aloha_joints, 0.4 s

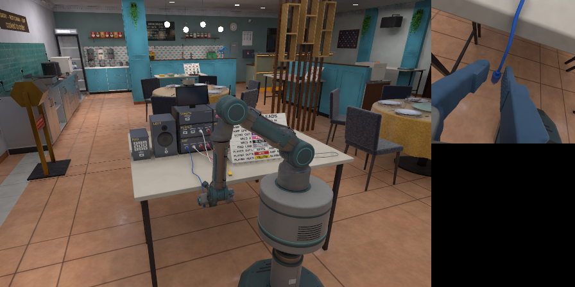R joints -99 50 127 -87 50 -3, 159 418 732, 76 11 -64, 14 -99 0, 24. Torso joints 107. Base. Camera -1010 593 1511, 92 -18 -36, -19 -98 -1
[-1.721, 0.870, 2.225, -1.527, 0.874, -0.054, 0.27, 0.107, 0.000, 0.000, 0.000]

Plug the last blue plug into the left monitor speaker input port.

[-1.689, 0.896, 2.212, -1.570, 0.872, -0.039, 0.22, 0.107, 0.000, 0.000, 0.000]
